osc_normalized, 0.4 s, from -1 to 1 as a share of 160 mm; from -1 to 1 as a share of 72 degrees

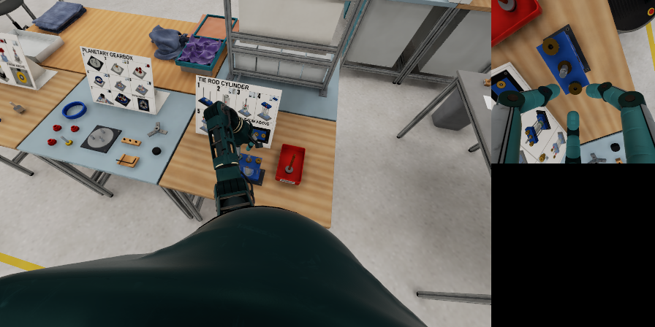R 550 133 1009, 0 -1 -100, -50 87 -1, 42, tips 0 -30 152, 25 15 153, -25 15 152. Base. Camera 95 15 1720, 48 11 -87, 21 -98 0

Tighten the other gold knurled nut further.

[-0.012, -0.225, 0.019, 0.001, -0.002, -0.016, 0.43, 0.000, 0.000, 0.000, 0.000, 0.000, 0.000, 0.000, 0.000, 0.000, 0.000, 0.000, 0.000]
